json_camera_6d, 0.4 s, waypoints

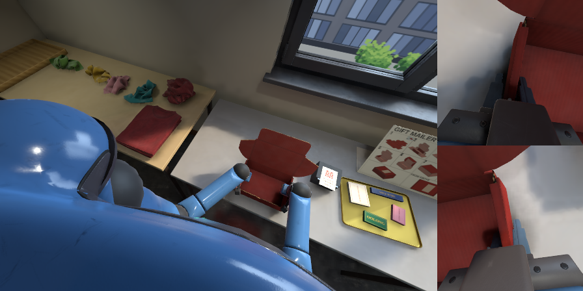R 357 252 880, 12 30 95, 91 35 -23, 13. L 127 167 925, 14 24 96, 91 35 -22, 26. Base. Camera 1662, 0 -54 -84
{"right": {"position": [0.357, 0.252, 0.880], "rotation": [0.397, -0.889, 0.229, 0.909, 0.347, -0.229], "gripper": 0.013}, "left": {"position": [0.127, 0.167, 0.925], "rotation": [0.394, -0.904, 0.168, 0.908, 0.354, -0.224], "gripper": 0.026}, "base": [0.000, 0.000, 0.000]}

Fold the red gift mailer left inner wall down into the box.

{"right": {"position": [0.358, 0.257, 0.890], "rotation": [0.398, -0.887, 0.233, 0.908, 0.347, -0.234], "gripper": 0.000}, "left": {"position": [0.128, 0.168, 0.933], "rotation": [0.404, -0.887, 0.224, 0.907, 0.358, -0.222], "gripper": 0.026}, "base": [0.000, 0.000, -0.001]}
